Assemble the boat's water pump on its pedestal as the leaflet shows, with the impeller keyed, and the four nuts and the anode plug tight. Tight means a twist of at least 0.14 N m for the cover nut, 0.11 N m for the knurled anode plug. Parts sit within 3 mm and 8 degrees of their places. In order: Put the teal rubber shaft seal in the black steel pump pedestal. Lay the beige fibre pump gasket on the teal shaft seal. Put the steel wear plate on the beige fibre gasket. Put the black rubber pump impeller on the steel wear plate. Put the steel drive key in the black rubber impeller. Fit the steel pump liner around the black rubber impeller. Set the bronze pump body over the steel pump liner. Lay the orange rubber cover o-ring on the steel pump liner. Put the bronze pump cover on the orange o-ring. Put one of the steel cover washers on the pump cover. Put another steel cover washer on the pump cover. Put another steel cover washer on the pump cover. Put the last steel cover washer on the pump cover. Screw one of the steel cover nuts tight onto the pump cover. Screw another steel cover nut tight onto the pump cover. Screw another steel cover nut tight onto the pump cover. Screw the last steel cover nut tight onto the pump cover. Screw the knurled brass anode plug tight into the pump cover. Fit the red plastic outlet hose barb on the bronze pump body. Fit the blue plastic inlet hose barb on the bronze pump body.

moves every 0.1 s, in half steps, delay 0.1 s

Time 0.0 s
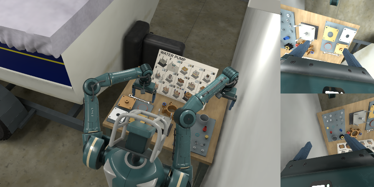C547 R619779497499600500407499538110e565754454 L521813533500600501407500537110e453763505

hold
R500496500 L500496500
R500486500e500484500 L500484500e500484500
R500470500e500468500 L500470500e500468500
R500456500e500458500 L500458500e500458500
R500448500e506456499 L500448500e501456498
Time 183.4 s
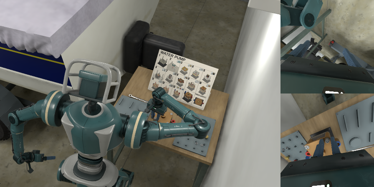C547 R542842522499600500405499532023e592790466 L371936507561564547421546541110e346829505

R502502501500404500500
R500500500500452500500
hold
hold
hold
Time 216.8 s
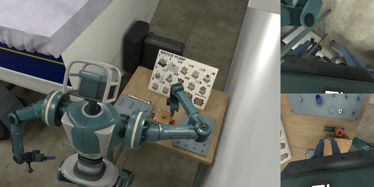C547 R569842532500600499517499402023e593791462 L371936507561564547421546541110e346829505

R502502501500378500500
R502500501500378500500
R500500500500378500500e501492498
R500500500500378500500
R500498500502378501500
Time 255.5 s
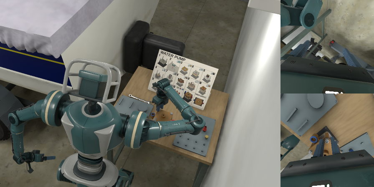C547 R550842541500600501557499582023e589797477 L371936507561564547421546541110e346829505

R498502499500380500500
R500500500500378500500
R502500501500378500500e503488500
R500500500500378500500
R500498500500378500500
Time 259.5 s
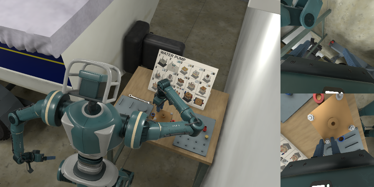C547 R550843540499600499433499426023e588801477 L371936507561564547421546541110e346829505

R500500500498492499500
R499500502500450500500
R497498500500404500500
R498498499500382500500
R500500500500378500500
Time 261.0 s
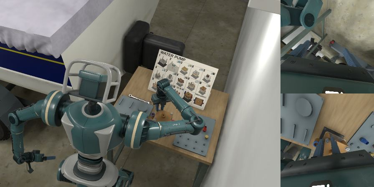C547 R550843541501600501587499549023e589797477 L371937507561564547421546541110e346829505

R500500500500378500500
R501500498500378500500
R500500500500378500500
R502500501500378500500
R502498501500378500500
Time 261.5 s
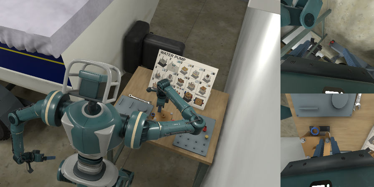C547 R550843541500600501494499600023e589797477 L371936507561564547421546541110e346829505

R500500500500378500500
R498500499500378500500
R498502499500378500500e500488503
R500502500500378500500
R500500500500394500485
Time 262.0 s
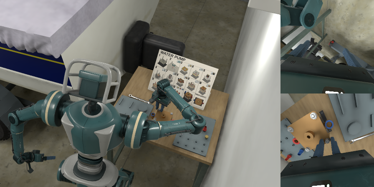C547 R550843541499600500408499538023e590795477 L371936507561564547421546541110e346829505

R500500500500476500500
R500500500500568500500
R500500500500614500500
R502500501498622499500
R502500501498622499500
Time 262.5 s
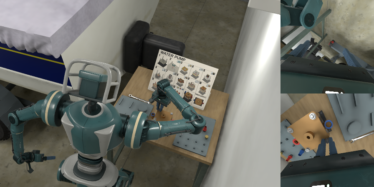C547 R550843541499600500435499576012e589796477 L371936507561564547421546541110e346829505

R500500500500622500500
R500500500500622500500
R501500498500622500500
R501500498500622500500
R501500498500622500500e500498500
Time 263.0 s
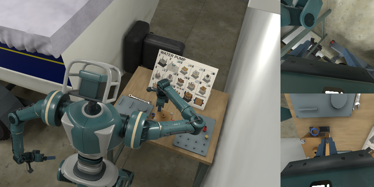C547 R550843541500600501540499592012e589798477 L371937507561564547421546540110e346829505

R501500498498622499500
R501500498498622499500
R501500498500622500500
R501500498500622500500
R501500498500622500500
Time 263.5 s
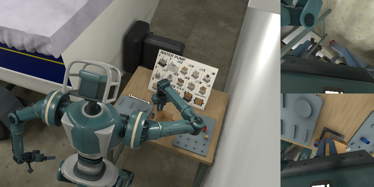C547 R550843541501600501600499504012e589798477 L371936507561564547421546540110e346829505

R500500497498622499500
R500500497498624499500
R501500498500622500500
R501500498500622500500e499498502
R501500498500622500500
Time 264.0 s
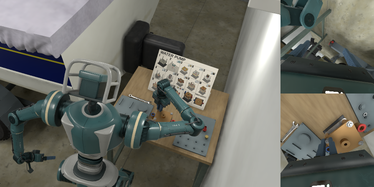C547 R550843541501600500547499412012e589800477 L371936507561564547421546541110e346829505

R500500500500622500500
R500500500500622500500
R500500500500622500500
R500500500500614500514
R500500500500572500511
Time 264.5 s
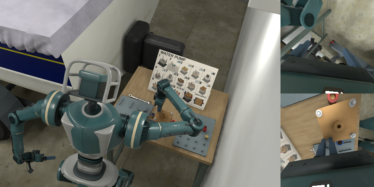C547 R550843540500600499442499418015e588801477 L371937507561564547421546541110e346829505

hold
R500500500500504500500
hold
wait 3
R500498500500454500500
R499496502500408500500
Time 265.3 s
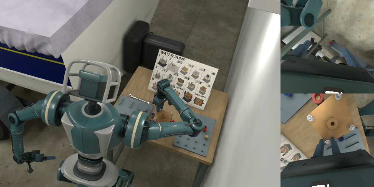C547 R550843540500600499436499423023e588801477 L371936507561564547421546541110e346829505

R499498502499388502500
R499500502499386502500
R500500500500388500500
R500500500501388498500e503488500
R500500500500386500500
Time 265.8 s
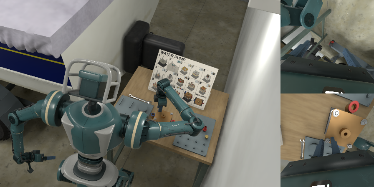C547 R550843541501600499531499405023e588800477 L371936507561564547421546541110e346829505

R500500500500386500500
R500500500500388500500
R500500500500388500500
R499500502500388500500
R499500502500386500500
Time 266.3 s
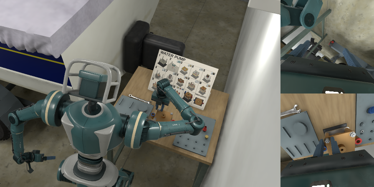C547 R550843541501600500598499479023e589798478 L371936507561564547421546541110e346829505

R500500500500386500500
R500500500500388500500
R503500500499388502500
R501500498499388502500
R500500500500388500500e502488501
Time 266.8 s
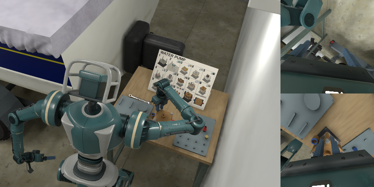C547 R550843541500600500568499573023e589798477 L371936507561564547421546541110e346829505

R498500499500386500500
R498500499500388500500
R498500499500388500500
R500498500500388500500
R500500500500386500500
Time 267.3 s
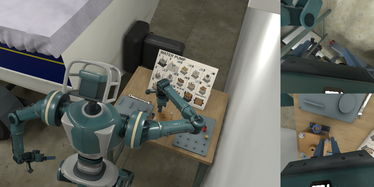C547 R550843541500600501471499596023e589796477 L371936507561564547421546541110e346829505

R502500501500386500500
R502500501500386500500
R500500500500388500500
R500500500500396500477
R500500500500434500500
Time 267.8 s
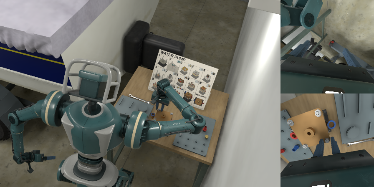C547 R550843541499600500403499524023e589795477 L371936507561564547421546541110e346829505

hold
hold
R500502500500508500500
R500500500500546500500
R500500500499588502500
